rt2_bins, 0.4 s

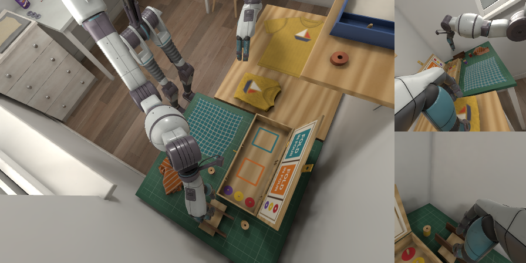R 834 -497 966, 26 11 -96, 45 -89 2, 23, tips 22 36 153, 30 79 154, 6 80 154. L 564 82 1004, 4 -8 -100, -50 86 -9, 56, tips 21 -20 153, 30 -96 155, 6 -96 154. Base. Camera 878 -437 1666, -34 16 -93, 76 62 -17

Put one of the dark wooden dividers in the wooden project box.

0 128 126 109 139 119 79 202 127 126 129 128 131 129 128 128 129 128 128 128 128 128 128 135 128 128 128 128 128 128 128 128 128 128 128 128
